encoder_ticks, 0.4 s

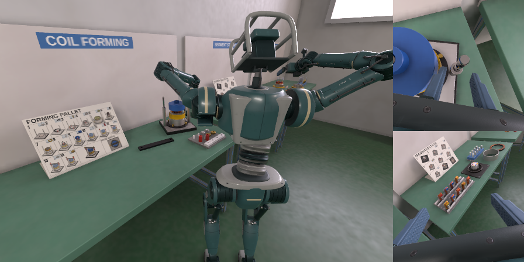R joints 33 138 -4 133 -79 34 49, 403 -321 444, 89 0 -47, 1 -100 0, 110. L joints -55 138 47 95 -97 56 69, 595 288 203, 51 15 -85, 27 -96 0, 43. Torso joints 365. Base. Camera -742 275 599, 90 -3 -43, -2 -100 2
2426,3615,2002,3566,1154,2436,2600,110,1417,3618,2587,3127,946,2690,2836,43,365,0,0,2048

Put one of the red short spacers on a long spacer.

2426,3616,2003,3566,1154,2436,2600,110,1452,3516,2569,3276,934,2623,2674,42,365,0,0,2048
